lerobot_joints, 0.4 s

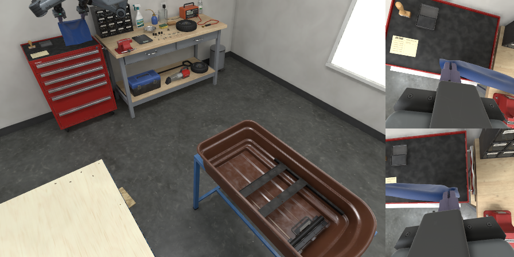R joints 18 -1 -46 110 -48 -112 103, 423 28 1244, 53 -13 -84, -23 -97 0, 4. L joints 52 53 -62 115 -65 -38 112, 514 204 1242, 49 -17 -85, -33 -94 -1, 3. Torso joints 753. Base. Camera -1779 1496 2049, 40 -62 -68, -84 -55 0
{"right_j1.pos": 17.6, "right_j2.pos": -0.8, "right_j3.pos": -45.9, "right_j4.pos": 109.8, "right_j5.pos": -48.0, "right_j6.pos": -112.3, "right_j7.pos": 103.3, "right_grip.pos": 4, "left_j1.pos": 51.6, "left_j2.pos": 53.3, "left_j3.pos": -61.9, "left_j4.pos": 115.1, "left_j5.pos": -64.8, "left_j6.pos": -37.9, "left_j7.pos": 112.3, "left_grip.pos": 4, "t1.pos": 752.9, "forward.pos": 0.0, "left.pos": 0.0, "turn_left.pos": 0.0}

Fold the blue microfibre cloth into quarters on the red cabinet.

{"right_j1.pos": 24.4, "right_j2.pos": 5.7, "right_j3.pos": -48.4, "right_j4.pos": 100.9, "right_j5.pos": -47.5, "right_j6.pos": -101.5, "right_j7.pos": 109.8, "right_grip.pos": 3, "left_j1.pos": 50.2, "left_j2.pos": 45.1, "left_j3.pos": -64.3, "left_j4.pos": 101.4, "left_j5.pos": -55.1, "left_j6.pos": -39.3, "left_j7.pos": 100.9, "left_grip.pos": 0, "t1.pos": 752.9, "forward.pos": 0.1, "left.pos": 0.1, "turn_left.pos": 0.0}
